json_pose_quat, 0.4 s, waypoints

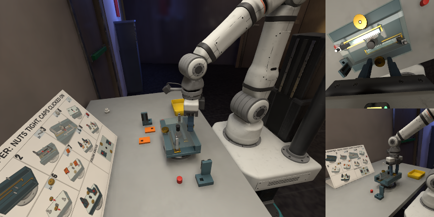R 329 50 115, -1 0 -100, -32 -95 0, 39. Base. Camera 481 508 474, -9 -86 -51, -99 14 -6
{"arm": {"position": [0.329, 0.050, 0.115], "rotation": [0.001, 0.987, -0.162, -0.003], "gripper": 0.039}, "base": [0.000, 0.000, 0.000]}

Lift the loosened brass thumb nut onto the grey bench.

{"arm": {"position": [0.328, 0.050, 0.115], "rotation": [-0.002, 0.800, -0.600, -0.003]}}
